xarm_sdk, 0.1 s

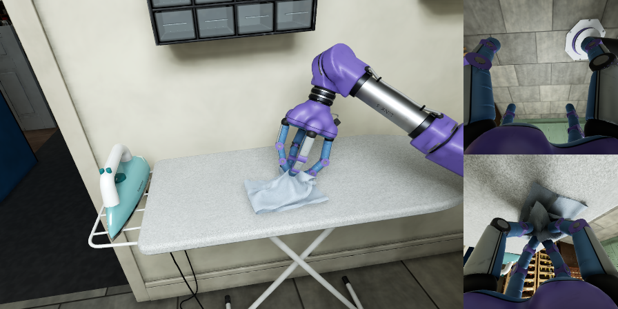R 639 -312 946, 13 44 -89, -54 78 31, 23, tips 0 -35 179, 34 0 179, 6 8 176, -7 -6 176. L 444 406 1080, 0 0 -100, 0 -100 0, 195, tips 0 110 179, 110 0 179, 0 -110 179, -110 0 179. Camera 360 209 1357, 58 -63 -52, -76 -65 -7
right.set_servo_cartesian([638.6, -312.5, 946.4, 160.6, 20.1, -152.2])
right.set_gripper_position(100)
right.move_thumb(0.0, -34.7, 179.0)
right.move_index(34.2, -0.5, 179.2)
right.move_middle(5.8, 7.9, 175.9)
right.move_ring(-7.2, -5.9, 175.6)
left.set_servo_cartesian([443.9, 405.5, 1080.5, -179.9, 0.0, 0.0])
left.set_gripper_position(850)
left.move_thumb(0.0, 109.8, 178.8)
left.move_index(109.9, 0.0, 178.8)
left.move_middle(0.0, -109.9, 178.8)
left.move_ring(-109.9, -0.1, 178.8)

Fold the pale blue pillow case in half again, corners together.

right.set_servo_cartesian([644.0, -302.8, 956.4, 160.6, 20.1, -152.2])
right.set_gripper_position(36)
right.move_thumb(0.0, -35.2, 179.4)
right.move_index(34.3, -0.5, 179.2)
right.move_middle(0.4, -0.6, 170.7)
right.move_ring(1.4, 0.4, 170.4)
left.set_servo_cartesian([444.0, 405.6, 1080.4, -180.0, 0.0, 0.0])
